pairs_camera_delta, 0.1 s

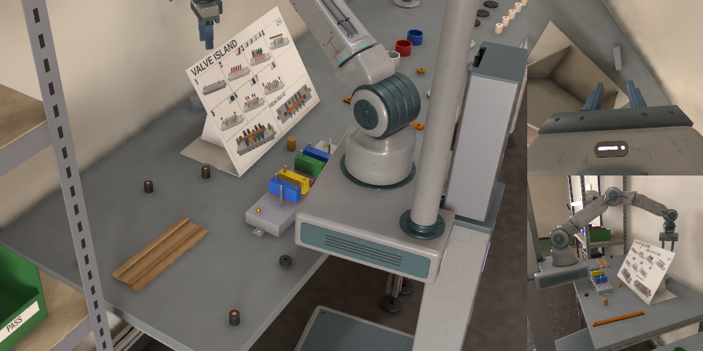R -155 -366 1988, 0 79 62, -36 -58 74, 42. Base. Camera 1148, 0 -79 -62

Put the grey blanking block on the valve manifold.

position x=-4 y=+28 z=+32 rotation rx=+0.0 ry=-1.6 rz=-1.2 | base forward=+0 left=+0 turn_left=+0.0
